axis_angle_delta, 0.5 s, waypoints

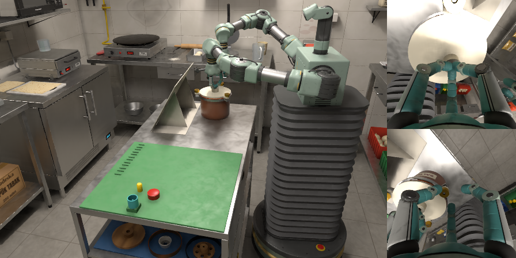R 481 -310 208, -1 0 -100, -99 -11 1, 44, tips 0 -30 147, 26 15 147, -26 15 147. L 522 -176 174, -6 -19 -98, 66 -74 10, 0, tips 0 9 142, 6 -2 141, -5 -2 140. Base. Camera 452 1496 779, 10 -88 -46, -99 -10 -3

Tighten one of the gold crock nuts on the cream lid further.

right position: -0.1 0.1 0.1; gripper: 4.5; thumb: 0.0 -0.1 0.0; index: 0.0 0.0 0.0; middle: 0.0 0.0 0.0
left position: 0.0 0.1 -1.3; rotation: -0.92 -0.40 0.04 0.1; gripper: 1.9; thumb: 0.0 0.9 0.4; index: 0.9 -0.6 0.6; middle: -0.9 -0.7 0.6
base: 0.0 0.0 0.0
